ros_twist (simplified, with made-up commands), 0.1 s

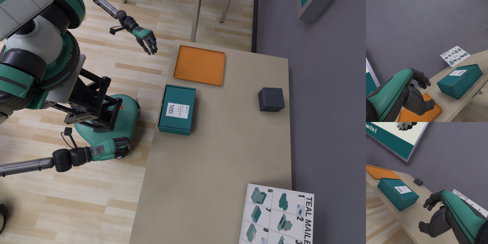R 401 -289 969, 39 32 -87, 80 35 49, 36, tips 15 21 125, 23 72 125, 6 73 125, -9 40 66, -21 39 59. L 403 224 944, 56 -43 -71, -67 27 -69, 34, tips 15 -22 124, 24 -71 125, 6 -72 125, -10 -41 66, -22 -39 59. Base. Camera 643 -418 1756, -1 33 -94, 98 17 5

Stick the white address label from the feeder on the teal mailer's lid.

right_twist: {linear: {x: -0.005, y: -0.003, z: 0.001}, angular: {x: 0.03, y: 0.01, z: -0.02}}
right_gripper: {position: 0.036}
right_thumb: {thumb_x: 0.000, thumb_y: 0.000, thumb_z: 0.000}
right_index: {index_x: 0.000, index_y: 0.000, index_z: 0.000}
right_middle: {middle_x: 0.000, middle_y: 0.000, middle_z: 0.000}
right_ring: {ring_x: 0.000, ring_y: 0.000, ring_z: 0.000}
right_little: {little_x: 0.000, little_y: 0.000, little_z: 0.000}
left_twist: {linear: {x: -0.013, y: 0.088, z: 0.046}, angular: {x: 0.19, y: 0.30, z: -0.02}}
left_gripper: {position: 0.035}
left_thumb: {thumb_x: 0.000, thumb_y: 0.000, thumb_z: 0.000}
left_index: {index_x: 0.000, index_y: 0.000, index_z: 0.000}
left_middle: {middle_x: 0.000, middle_y: 0.000, middle_z: 0.000}
left_ring: {ring_x: 0.000, ring_y: 0.000, ring_z: 0.000}
left_little: {little_x: 0.000, little_y: 0.000, little_z: 0.000}
cmd_vel: {linear: {x: 0.000, y: 0.000}, angular: {z: 0.00}}
